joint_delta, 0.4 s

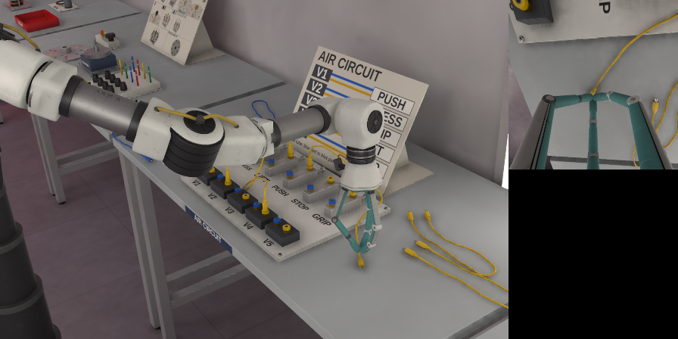R joints 51 46 -52 56 58 -88 44, 586 -573 33, -10 -10 -99, 76 -65 -1, 0, tips 0 -7 197, 5 3 196, -5 2 197. Torso joints 519. Base. Camera -322 -1390 902, 54 69 -48, 76 -64 -7

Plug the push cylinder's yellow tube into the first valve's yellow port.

R485482496464490538492516t500493503i507505504m492505503 B500500500
